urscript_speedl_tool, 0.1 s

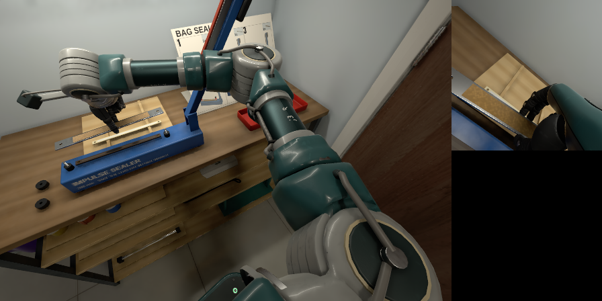R -329 363 403, -1 100 1, -53 -1 85, 28, tips 15 25 124, 24 68 125, 7 68 125, -10 42 56, -22 42 51. Base. Camera 476, 0 77 64, 100 0 0

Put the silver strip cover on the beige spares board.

speedl(in_tool([-0.041, 0.216, 0.095, -0.01, 0.00, 0.08]), a=5)
rq_move(221)
set_thumb([0.000, 0.000, 0.000])
set_index([0.000, 0.000, 0.000])
set_middle([0.000, 0.000, 0.000])
set_ring([0.000, 0.000, 0.000])
set_little([0.000, 0.000, 0.000])
set_base([0.000, 0.000, 0.00])
